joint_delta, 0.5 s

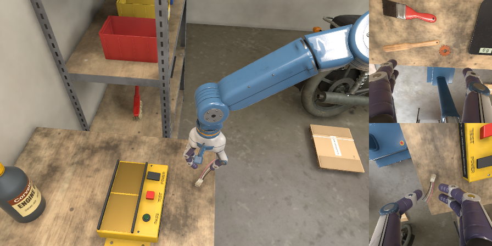R joints 154 46 101 -51 -57 22, 491 -434 108, -1 1 -100, 98 -21 -2, 32, tips 0 -25 146, 12 24 147, -12 24 147. L joints 155 0 96 0 -58 90, 546 225 222, 0 0 -100, 0 -100 0, 126, tips 0 75 145, 12 -74 147, -12 -74 147. Torso joints 760. Camera 523 -7 761, 4 -66 -75, -100 -9 2

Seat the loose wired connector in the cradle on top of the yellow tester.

R408486498491594682501t500500500i500500500m500500500
